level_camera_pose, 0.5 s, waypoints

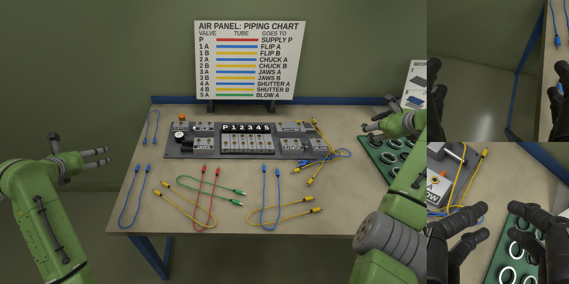R 531 460 517, 8 72 69, 82 -43 37, 22, tips 18 -19 146, 18 19 146, -18 19 146, -18 -19 147. L -420 514 426, -15 64 75, 98 0 20, 126, tips 18 74 147, 18 -74 147, -18 -74 147, -18 74 147. Base. Head 0 46. Camera 635, 0 72 70, 100 0 0
R633615379508572569582457537022t500500500i500500500m500500500r500500500 L395629357485564575598500520126t500500500i500500500m500500500r500500500 B500500500 E500500

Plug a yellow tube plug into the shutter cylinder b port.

R645617367500567574600500500022
